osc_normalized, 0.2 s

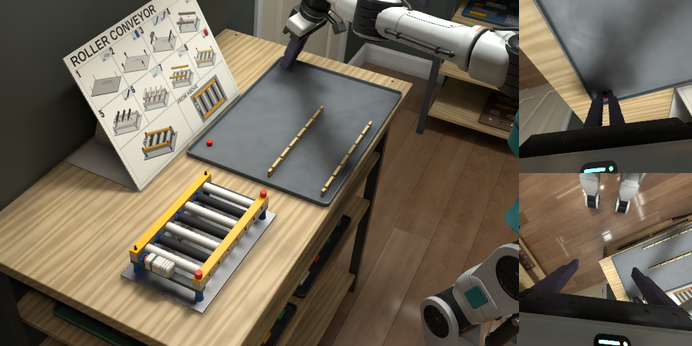R 439 33 1103, 0 0 -100, 0 100 0, 128. L 713 259 842, 32 13 -94, -38 92 0, 12. Base. Camera -530 1118 1732, 65 -41 -64, -51 -86 4

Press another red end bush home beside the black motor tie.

[0.000, 0.000, 0.000, 0.000, 0.000, 0.000, -1.00, 0.001, 0.001, 0.018, 0.000, 0.000, 0.000, 1.00, 0.000, 0.000, 0.000]
